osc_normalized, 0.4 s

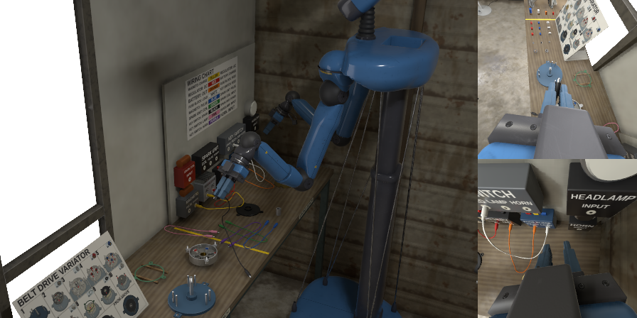R 559 -267 226, 55 15 -82, 27 -96 0, 26. L 335 675 346, 21 69 -69, 96 -30 -1, 11. Base. Camera -474 2189 1256, 40 -82 -41, -90 -44 1

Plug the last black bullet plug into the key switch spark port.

[-0.002, 0.007, 0.001, 0.012, 0.006, -0.014, 0.45, 0.004, 0.000, 0.022, 0.012, -0.009, -0.014, 1.00, 0.000, 0.000, 0.000]
